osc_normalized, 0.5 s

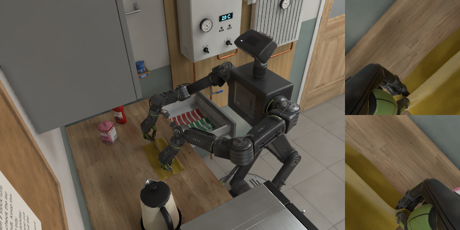R 544 -217 970, -13 -2 -99, 98 16 -14, 0, tips 16 46 121, 22 56 125, 4 54 124, -13 52 122, -28 54 109. L 546 10 970, -14 3 -99, -98 15 14, 0, tips 15 -45 122, 21 -56 125, 5 -54 124, -13 -51 122, -27 -52 109. Base. Camera 839 860 2002, -29 -73 -62, -89 44 -9

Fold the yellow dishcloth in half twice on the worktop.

[0.112, -0.001, -0.109, -0.016, 0.095, 0.000, 1.00, 0.000, 0.000, 0.000, 0.000, 0.000, 0.000, 0.000, 0.000, 0.000, 0.000, 0.000, 0.000, 0.000, 0.000, 0.000, 0.110, -0.003, -0.111, 0.009, 0.083, 0.001, 1.00, 0.000, 0.000, 0.000, 0.000, 0.000, 0.000, 0.000, 0.000, 0.000, 0.000, 0.000, 0.000, 0.000, 0.000, 0.000, 0.000, 0.000, 0.000]
